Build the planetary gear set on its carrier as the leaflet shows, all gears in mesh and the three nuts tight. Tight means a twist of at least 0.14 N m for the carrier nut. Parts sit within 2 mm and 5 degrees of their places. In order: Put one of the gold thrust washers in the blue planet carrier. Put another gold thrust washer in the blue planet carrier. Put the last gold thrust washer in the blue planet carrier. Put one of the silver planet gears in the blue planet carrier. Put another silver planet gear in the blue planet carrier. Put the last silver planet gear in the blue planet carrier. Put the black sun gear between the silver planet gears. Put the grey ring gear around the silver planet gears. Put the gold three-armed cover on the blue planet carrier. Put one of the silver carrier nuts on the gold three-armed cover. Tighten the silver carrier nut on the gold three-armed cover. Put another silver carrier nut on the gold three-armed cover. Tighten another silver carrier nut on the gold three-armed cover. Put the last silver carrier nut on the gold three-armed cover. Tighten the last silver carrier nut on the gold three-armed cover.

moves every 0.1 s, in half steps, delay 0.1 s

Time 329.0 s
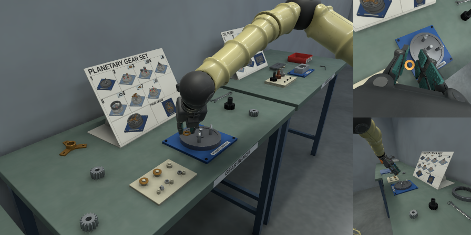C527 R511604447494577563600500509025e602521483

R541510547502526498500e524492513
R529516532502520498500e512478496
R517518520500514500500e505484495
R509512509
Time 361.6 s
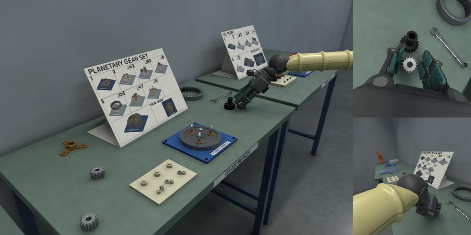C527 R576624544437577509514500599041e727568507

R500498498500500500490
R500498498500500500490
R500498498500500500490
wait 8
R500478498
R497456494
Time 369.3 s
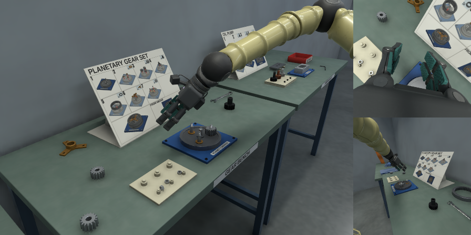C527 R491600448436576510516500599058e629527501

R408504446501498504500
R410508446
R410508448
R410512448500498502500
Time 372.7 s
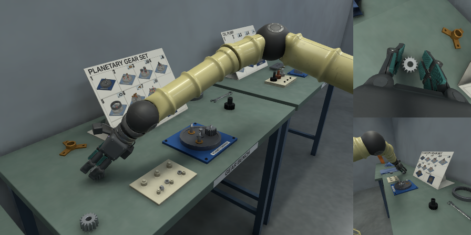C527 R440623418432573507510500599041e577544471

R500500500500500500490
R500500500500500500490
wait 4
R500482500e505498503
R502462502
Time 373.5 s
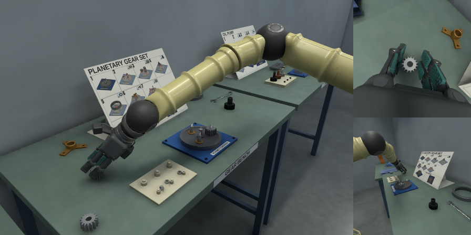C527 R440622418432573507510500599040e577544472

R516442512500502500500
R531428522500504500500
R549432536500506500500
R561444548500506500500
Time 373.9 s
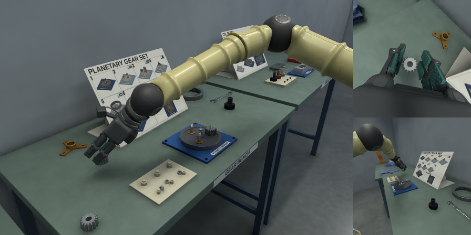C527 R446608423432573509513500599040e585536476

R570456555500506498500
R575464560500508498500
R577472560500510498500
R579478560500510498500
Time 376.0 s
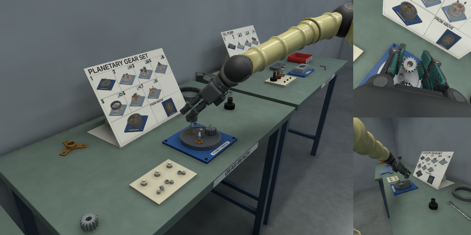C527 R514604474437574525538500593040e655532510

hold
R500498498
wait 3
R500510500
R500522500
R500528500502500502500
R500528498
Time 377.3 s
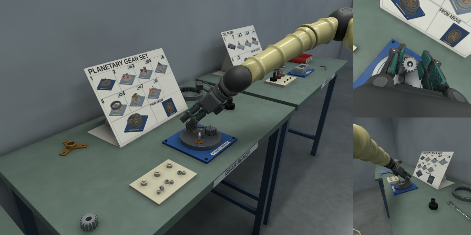C527 R514614474437573526538499593040e652537511

R500510498
hold
hold
R500500500500500500515
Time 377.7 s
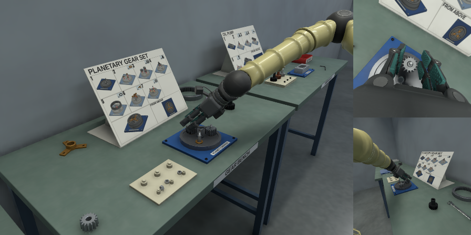C527 R514616474437573526538500593040e652538511

R500500500500500500506
hold
hold
hold
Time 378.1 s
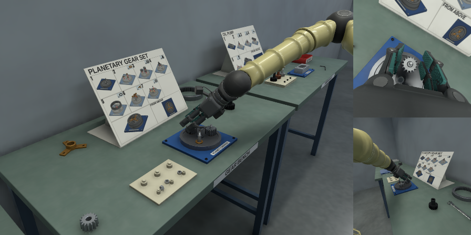C527 R514616474437573526538500593047e652538511

R500500498
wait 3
R500482500
R498464498
R495456491
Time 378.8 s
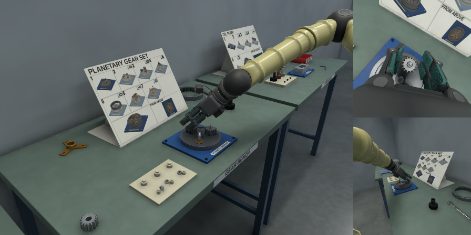C527 R514614474437573526538500593047e652537511

R487456482
R473460461
R459466439
R451474422500502498500e423474470
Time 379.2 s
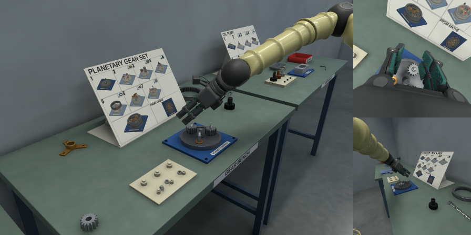C527 R510605468437573526538500593047e649531509

R446480415500502498511
R444484415
R444486415
R446490413
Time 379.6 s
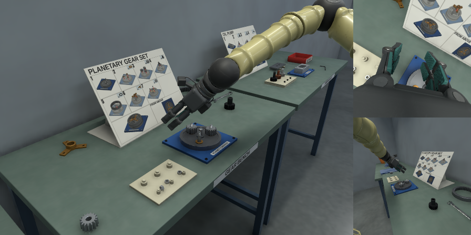C527 R496600448438574527539499592058e626524498

R446494413
R444496415
R444498415498502500500e418498449
R446500415e418502447
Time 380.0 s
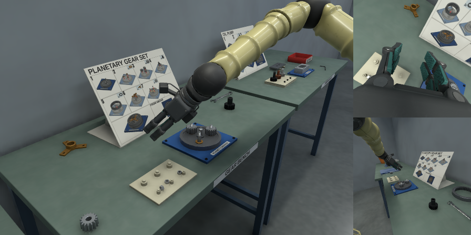C527 R484600429438574527540500592058e607522487

R446502413e421500442
R446502415e425500438
R446504413e426504433
R446506415e428508431
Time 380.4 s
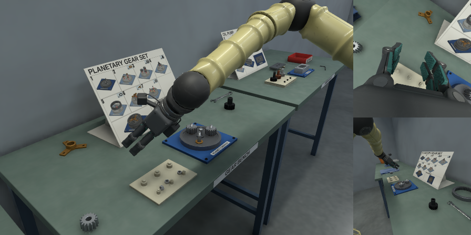C527 R471600410439574527540500592058e590522473

R446508415500502500500e430512429
R446510415
R446512415
R446516415
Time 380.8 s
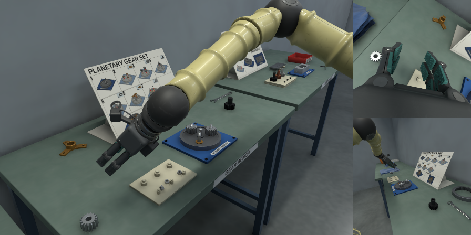C527 R460602394439575528541500591058e578524461

R448522416
R451530424
R459536433
R471538453
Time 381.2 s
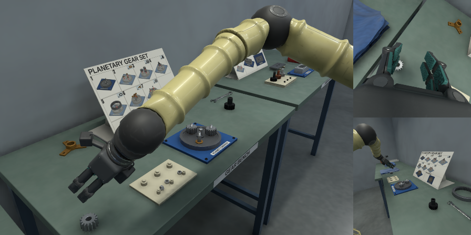C527 R448609375439575528541500591058e563531441

R484534474
R495520491
hold
hold
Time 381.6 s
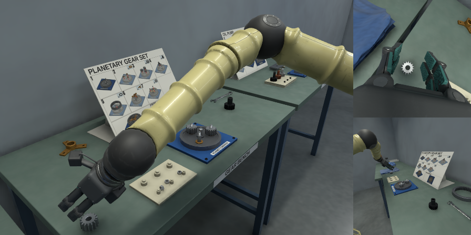C527 R446614371439574528541500591058e560534438

R500500500
R500500500500502500500
R502506500500500500500
R506516497
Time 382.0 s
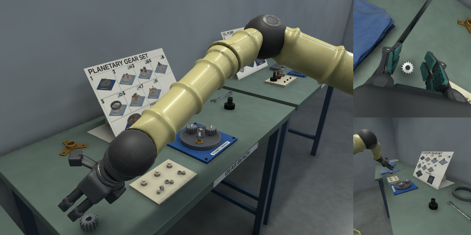C527 R446614371439574528541500591058e560535438

R506526499500498500500
R504534499
R502534500
R502528498
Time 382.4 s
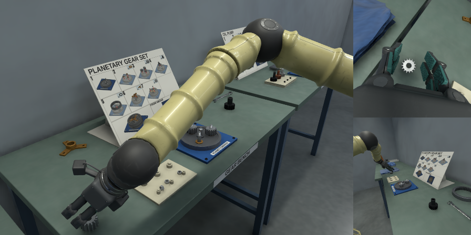C527 R447620371439574527540500592058e559537438

R502520498
hold
hold
R500498500500500500460
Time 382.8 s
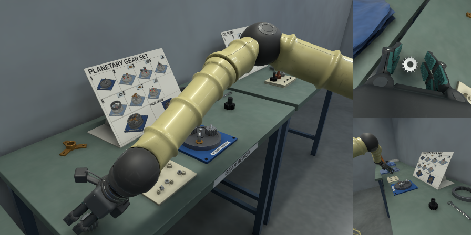C527 R447624371439574527540500592058e558539438

R500498500500500500460
R500500500500500500460
R500500500500500500490
R500500500500500500490
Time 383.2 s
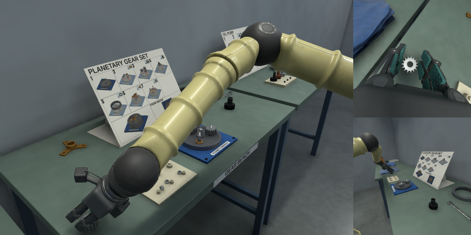C527 R447624371439574527540500592041e558539438

R500500500500500500490
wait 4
R500480502
R503458506
R517438520500504500500
R533432538500510500500
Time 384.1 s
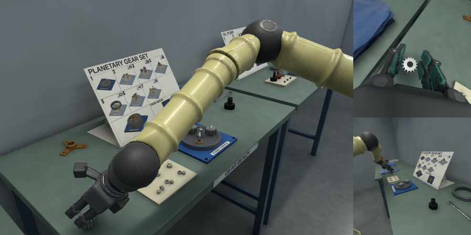C527 R447619371439574527540500592040e559537439

R546436556500516500500
R556448571500520500500
R563458578500522500500
R565466580500522498500
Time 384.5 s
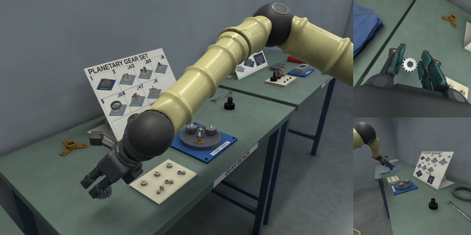C527 R457606383441574533550500587040e568527447

R568474582500522498500
R568478584502524498500
R570484585502524498500
R570486583500524498500
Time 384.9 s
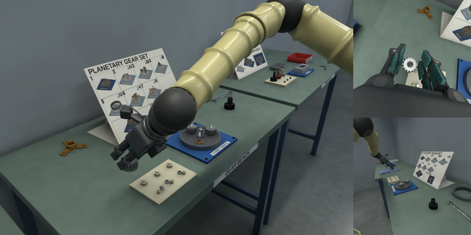C527 R473600403449574543565500576040e582518461

R570490583500524498500
R568492584502524498500
R570494585502524500500
R570496585500524500500
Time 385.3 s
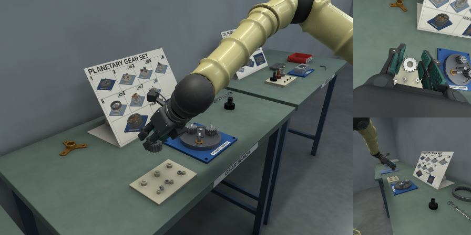C527 R489598421457574552577500564040e595514472

R570500585500524498500e557498551
R570502585500524498500
R570506585502524498500
R570508583502524498500
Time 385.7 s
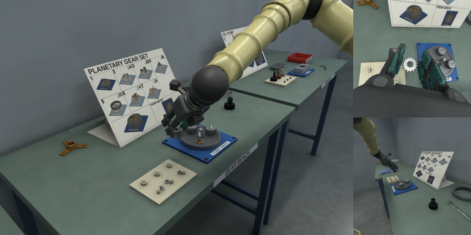C527 R504598439466574558587500550040e608513482

R567514578500522498500
R560520571500520500500
R545526552502516500500
R529526532502510498500
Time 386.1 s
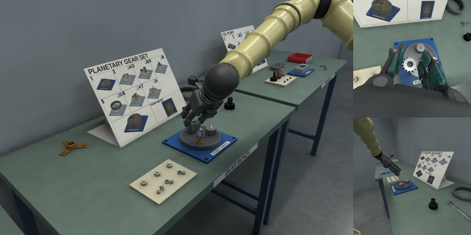C527 R518601455476574562593500536040e619515490

R512516515
R503504504500502500500
hold
hold
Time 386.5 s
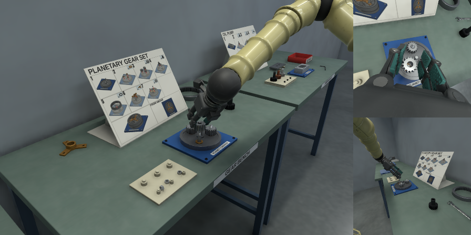C527 R521604458478574563594499533040e620516491

R502510500
R504524501
R502530502e493522509
R500530498
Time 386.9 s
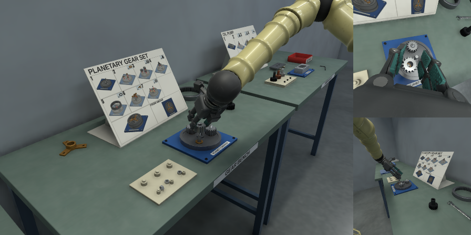C527 R521607458478574563594499533040e619517491

R500530498
R502528498
R502526500
R500522500
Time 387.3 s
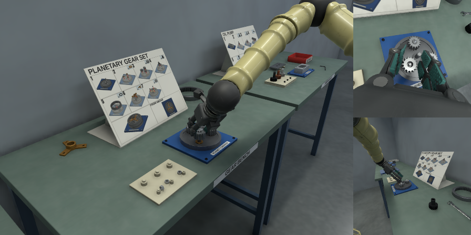C527 R521614458478574563594499533040e617521492

hold
hold
hold
R500500500500500500514
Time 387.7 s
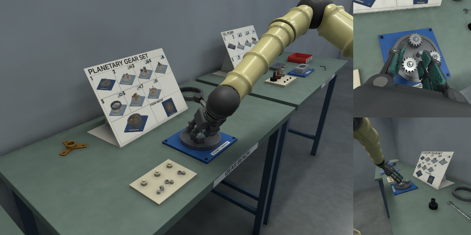C527 R521617458478574563594499533040e616522492

R500500498500500500506
hold
hold
R500500500
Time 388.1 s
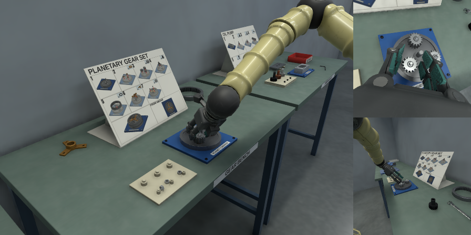C527 R521617458478574563594499533047e616522492

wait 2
R500482500
R502464502
R505452507
R511452521500498500500
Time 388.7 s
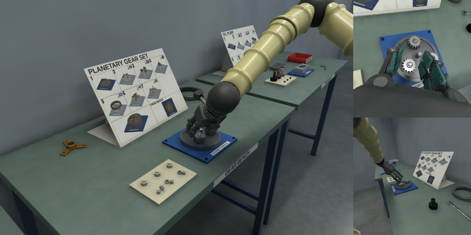C527 R521613459478574563594499533047e617520492

R523456547498494500500
R534462572498492500495
R542470587500490500500
R545478591500488500500
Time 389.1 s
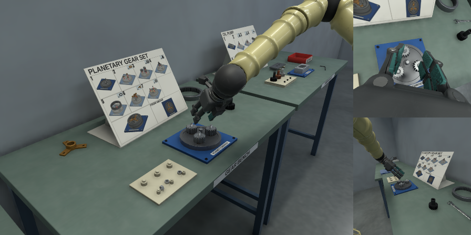C527 R526603468476575562593500537042e631517497

R545484591498488500500e613526543
R547488593498488498500e612532539
R545492595500488498500
R545494595500488500500
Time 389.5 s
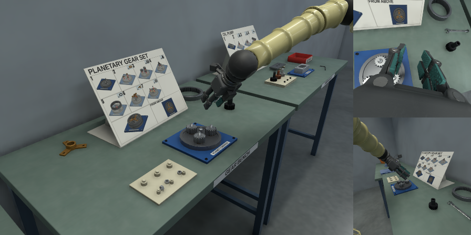C527 R536600488470576558589500545042e656522506

R547496593500488500500
R547498593500488500500
R547502594500488500500
R545504593500488498500
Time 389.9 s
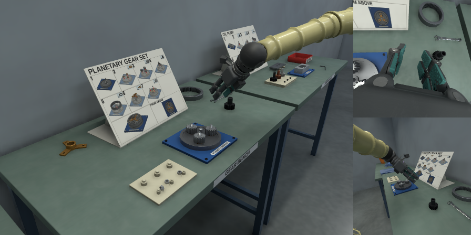C527 R547599509465576555584500554042e679530510

R547508593500490498500
R545510593500490500500e575550504
R542516587500490500500e569552503
R539522577500490500500
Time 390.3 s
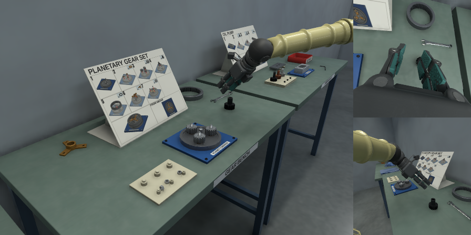C527 R557601530461577551579500561042e698540511

R528526555500492500500
R518524532500496500500
R508514513
hold
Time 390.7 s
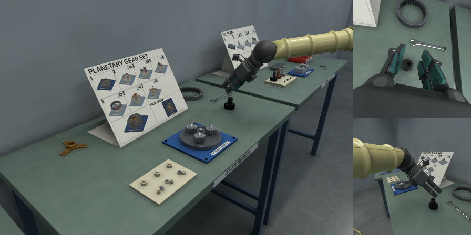C527 R564606543458577548576500565042e707548511

hold
hold
R500500498
R498502498
R494512499
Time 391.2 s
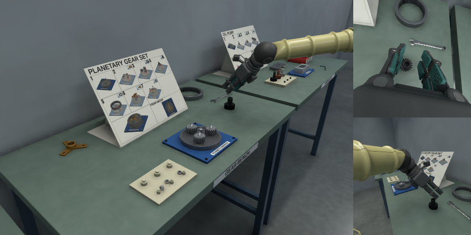C527 R564607544458577548576500565042e707548511

R490524497
R492534497
R496536499
R500534498
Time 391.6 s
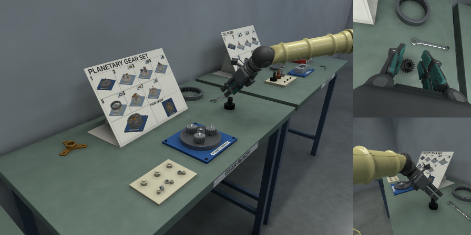C527 R562613543458577548576500565042e704549512

R500528498
R500516498
hold
hold
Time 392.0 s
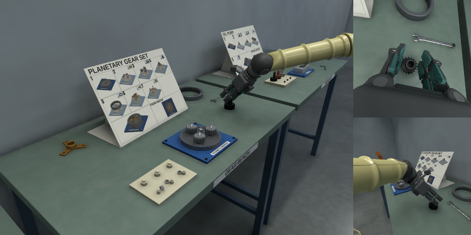C527 R562618543458577548576500565042e704550512

R500498498502498502460
R500498500502498502460
R500500500500500500460
R500498498500500500472
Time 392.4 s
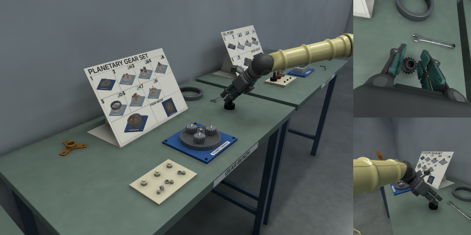C527 R562618544457576549575500566023e704550512

R500500498500500500500
R500500498
hold
hold
R498480498
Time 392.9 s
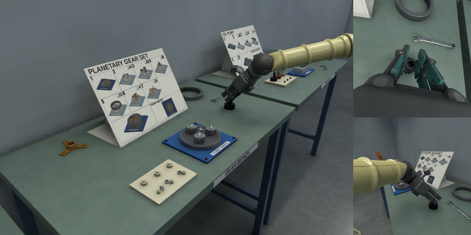C527 R562618543458576549575500566023e704550512

R497460494
R489436479500498500500
R480426460
R468428440500496500500
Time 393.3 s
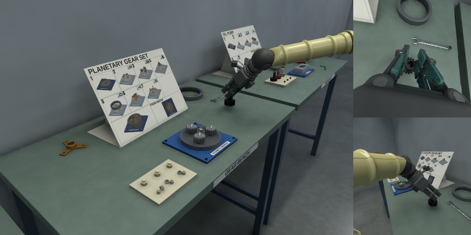C527 R561611542457576548575500566023e704548512

R459442425500494500500
R454454415500492500500e455464498
R451466410500492500500e449466499
R451474408500492500500
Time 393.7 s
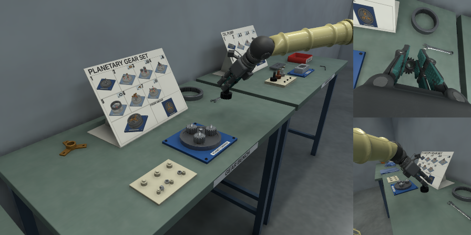C527 R553598527455576546572500569023e697539511

R453480407500492500500
R451484408500492500500
R451488406500490500500
R451492406500490500500
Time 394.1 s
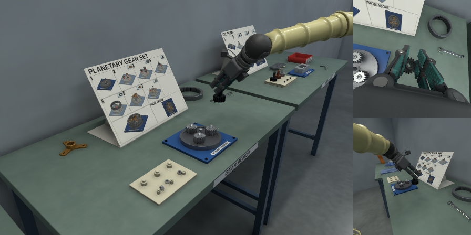C527 R542594507453576544568500573023e684531510

R451496406500492500500e428472490
R451500404500492500500
R453506407500492500500
R456512413500492500500
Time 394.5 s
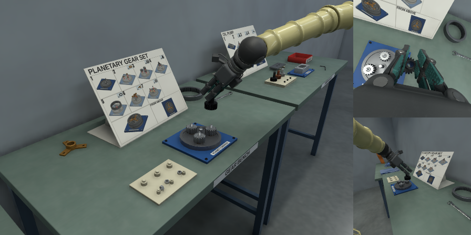C527 R530593484450576541563499578023e664522506

R461518423500492500500
R472524443
R483526466498496500500
R494516485
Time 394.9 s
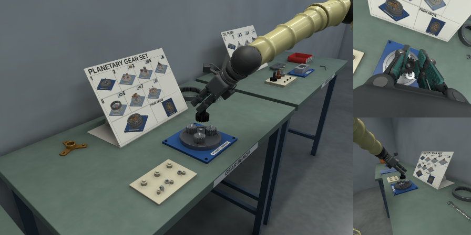C527 R522598469449576539559499580023e651520504

hold
hold
hold
R499508496502500500500
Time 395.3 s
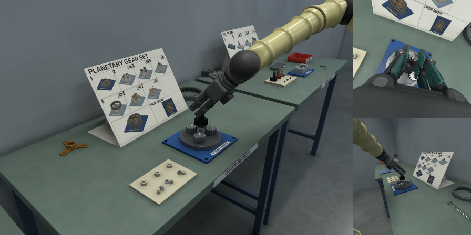C527 R522600468448577538559500581023e651521504

R501520496502500502500
R501526496
R500526498
R500526500
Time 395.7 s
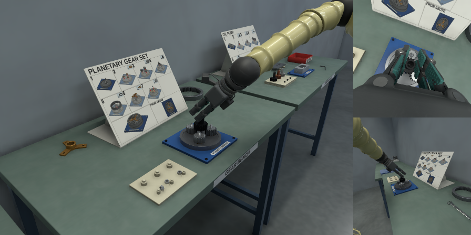C527 R522604468447576539559499581023e649522504

R500528498
R500524500
R500518498
R500508498
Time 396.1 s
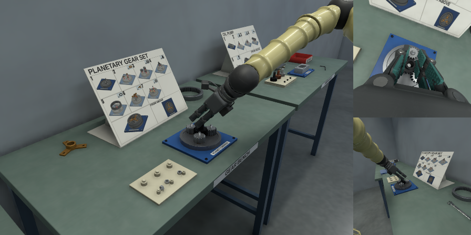C527 R522611468448576539559499581023e647525505

hold
hold
R500500498500500500514
R500500498500500500509
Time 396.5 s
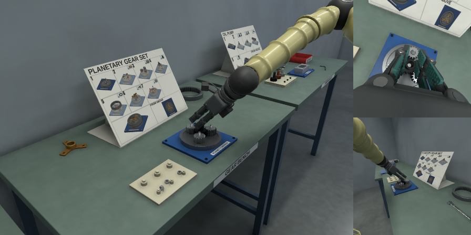C527 R522611468447576539559499581026e647525505

hold
hold
hold
hold
hold
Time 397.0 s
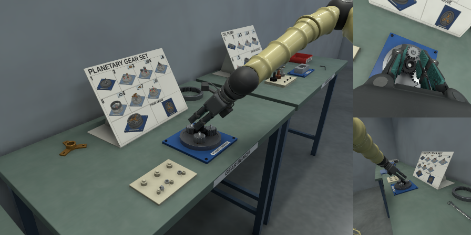C527 R522611468447576539559499581032e647525505

hold
R500482500
R500464502e516492500
R500460514
R502468532
